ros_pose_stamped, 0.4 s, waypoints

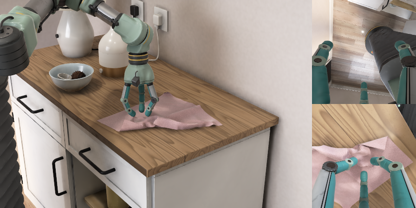R 325 -493 41, -14 -5 -99, 42 90 -11, 34, tips 0 -25 147, 22 13 147, -21 12 147. L 331 148 297, 0 0 -100, 0 -100 0, 142, tips 0 82 147, 71 -41 147, -71 -41 147. Camera -1073 -762 757, 89 14 -44, 15 -99 0
right_pose: {position: {x: 0.3248, y: -0.4929, z: 0.0412}, orientation: {x: -0.217, y: -0.973, z: 0.042, w: 0.065}}
right_gripper: {position: 0.0339}
right_thumb: {thumb_x: 0.0000, thumb_y: -0.0253, thumb_z: 0.1466}
right_index: {index_x: 0.0215, index_y: 0.0125, index_z: 0.1469}
right_middle: {middle_x: -0.0214, middle_y: 0.0122, middle_z: 0.1467}
left_pose: {position: {x: 0.3312, y: 0.1485, z: 0.2974}, orientation: {x: 1.000, y: 0.000, z: -0.001, w: 0.000}}
left_gripper: {position: 0.1421}
left_thumb: {thumb_x: 0.0000, thumb_y: 0.0820, thumb_z: 0.1466}
left_index: {index_x: 0.0711, index_y: -0.0410, index_z: 0.1465}
left_middle: {middle_x: -0.0711, middle_y: -0.0410, middle_z: 0.1465}

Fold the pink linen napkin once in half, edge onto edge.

right_pose: {position: {x: 0.3092, y: -0.4907, z: 0.0636}, orientation: {x: -0.216, y: -0.976, z: 0.003, w: 0.002}}
right_gripper: {position: 0.0356}
right_thumb: {thumb_x: 0.0000, thumb_y: -0.0259, thumb_z: 0.1465}
right_index: {index_x: 0.0225, index_y: 0.0129, index_z: 0.1469}
right_middle: {middle_x: -0.0220, middle_y: 0.0124, middle_z: 0.1468}
left_pose: {position: {x: 0.3305, y: 0.1482, z: 0.2977}, orientation: {x: 1.000, y: 0.000, z: 0.000, w: 0.000}}
